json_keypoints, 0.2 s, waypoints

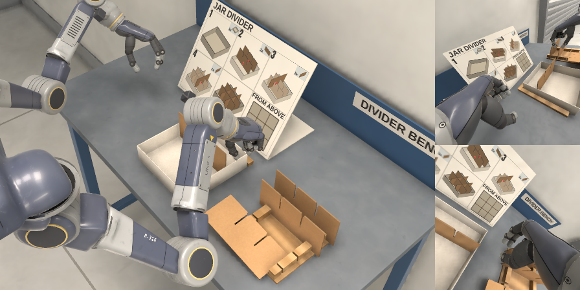R 576 -181 147, 3 -3 -100, 100 -7 3, 18, tips 15 30 125, 24 63 125, 6 63 125, -10 40 66, -21 39 59. L 601 233 163, -17 -41 -89, -82 57 -11, 41, tips 15 -19 124, 21 -75 125, 4 -75 125, -12 -76 122, -27 -78 109. Base. Camera -67 -786 1074, 47 51 -72, 74 -68 0
{"right": {"points": [572.6, -178.3, 266.5, 557.6, -180.1, 145.9, 595.4, -182.8, 147.2], "thumb": [14.7, 30.3, 124.6], "index": [24.1, 63.3, 125.4], "middle": [6.2, 63.1, 125.5], "ring": [-9.6, 40.2, 65.7], "little": [-21.2, 39.3, 59.5]}, "left": {"points": [621.2, 283.1, 269.8, 575.9, 250.6, 159.2, 625.9, 216.0, 165.8], "thumb": [15.3, -18.8, 123.9], "index": [21.0, -74.8, 125.5], "middle": [4.1, -75.0, 125.1], "ring": [-12.4, -75.7, 121.7], "little": [-27.4, -78.1, 109.1]}, "base": [0.0, 0.0, 0.000]}

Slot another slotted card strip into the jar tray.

{"right": {"points": [574.9, -224.2, 266.9, 557.3, -225.3, 146.6, 595.4, -228.0, 147.2], "thumb": [14.8, 30.0, 124.6], "index": [24.0, 63.4, 125.4], "middle": [6.2, 63.2, 125.5], "ring": [-9.6, 40.1, 65.7], "little": [-20.8, 39.7, 58.7]}, "left": {"points": [621.4, 283.2, 269.6, 576.1, 250.7, 159.0, 626.1, 216.1, 165.6], "thumb": [14.7, -18.6, 123.6], "index": [20.9, -75.5, 125.1], "middle": [4.1, -74.7, 124.8], "ring": [-12.5, -75.5, 121.6], "little": [-27.3, -78.0, 109.1]}, "base": [0.1, 0.0, 0.000]}
